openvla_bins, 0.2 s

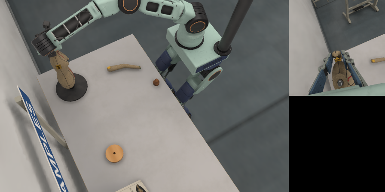R -431 -240 1229, -23 -19 96, 94 -30 17, 32. Base. Camera 1344, 1 -42 -91

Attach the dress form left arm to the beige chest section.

128 128 129 128 128 128 41 128 128 128
